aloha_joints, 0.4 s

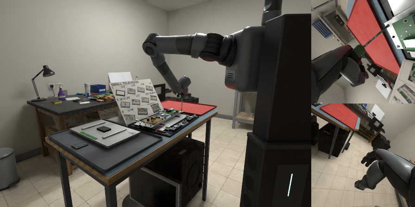R joints -35 105 2 84 -27 44 103, 469 -516 184, 0 0 -100, 84 54 0, 63, tips 16 7 123, 27 86 125, 6 86 125, -16 86 121. L joints 76 83 -117 114 -29 -42 34, 612 306 167, 81 54 -22, -45 81 37, 0, tips 23 -35 94, 25 -41 67, 6 -39 66, -13 -36 59. Torso joints 738. Base. Camera -683 454 370, 98 1 -22, 1 -100 -1
[1.327, 1.457, -2.043, 1.984, -0.498, -0.727, 0.598, 0.00, 0.023, -0.035, 0.094, 0.025, -0.041, 0.067, 0.006, -0.039, 0.066, -0.013, -0.036, 0.059, -0.607, 1.827, 0.043, 1.459, -0.471, 0.771, 1.797, 0.65, 0.016, 0.007, 0.123, 0.027, 0.086, 0.125, 0.006, 0.086, 0.125, -0.016, 0.086, 0.121, 0.738, 0.000, 0.000, 0.000]

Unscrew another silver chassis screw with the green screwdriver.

[1.368, 1.387, -2.084, 2.034, -0.267, -0.980, 0.544, 0.00, 0.023, -0.036, 0.094, 0.024, -0.041, 0.066, 0.006, -0.041, 0.061, -0.013, -0.038, 0.059, -0.618, 1.823, 0.063, 1.459, -0.483, 0.775, 1.807, 0.65, 0.017, 0.008, 0.123, 0.027, 0.085, 0.125, 0.006, 0.087, 0.125, -0.016, 0.086, 0.121, 0.737, 0.000, 0.000, 0.000]
